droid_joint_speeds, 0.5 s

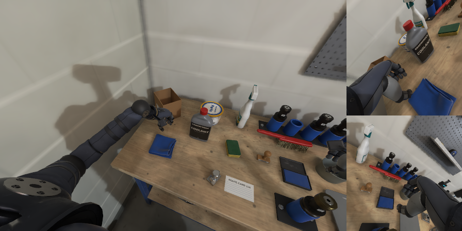R joints 84 79 -91 122 -140 66 -106, 524 -374 262, 16 -5 -99, 94 -31 17, 35, tips 15 22 124, 21 72 125, 4 72 125, -13 73 122, -27 74 109. L joints 23 39 -22 105 41 -68 8, 562 246 145, 6 -3 -100, -94 34 -7, 40, tips 15 -19 124, 21 -74 125, 4 -75 125, -13 -75 122, -28 -77 109. Torso joints 878. Camera 126 30 694, 66 27 -70, 37 -93 0

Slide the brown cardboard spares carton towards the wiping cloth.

[0.00, 0.00, 0.00, 0.00, 0.00, 0.00, 0.00, 0.63, 0.000, 0.000, 0.000, 0.000, 0.000, 0.000, 0.000, 0.000, 0.000, 0.000, 0.000, 0.000, 0.000, 0.000, 0.000, 0.02, -0.07, 0.00, 0.05, -0.26, -0.12, 0.29, 0.58, 0.000, 0.000, 0.000, 0.000, 0.000, 0.000, 0.000, 0.000, 0.000, 0.000, 0.000, 0.000, 0.000, 0.000, 0.000, 0.000]
